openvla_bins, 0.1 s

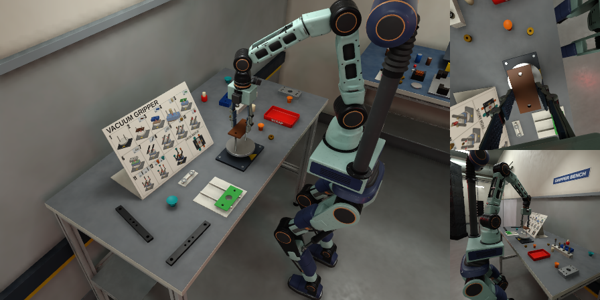R 65 -102 1412, 0 76 65, 84 35 -41, 55. Base. Camera 1857, 0 -76 -65

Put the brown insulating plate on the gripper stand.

128 130 130 128 128 128 84 128 128 128
